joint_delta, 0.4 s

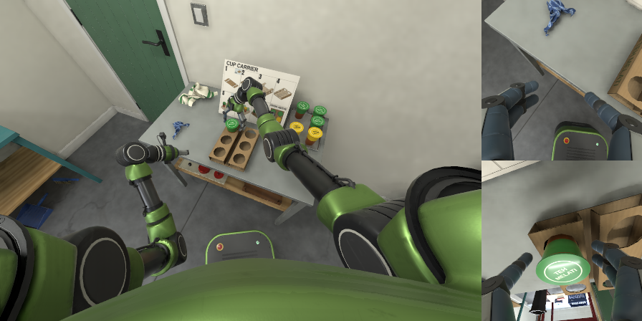R joints -8 53 40 39 -75 137, 731 -30 855, -23 17 -96, -61 -79 1, 91, tips 0 -54 146, 12 53 147, -12 54 147. L joints 16 2 126 47 -103 87, 527 252 900, 50 3 -87, 5 -100 0, 69, tips 0 44 144, 12 -43 145, -12 -42 145. Torso joints 547. Base. Head -6 60. Camera 101 -6 1536, 50 -5 -87, -10 -99 0

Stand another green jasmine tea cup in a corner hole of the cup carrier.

R499497541494471525502t500498500i500502500m500502500 L500500500500500500501t500500500i500500500m500500500 B500500500 E499500
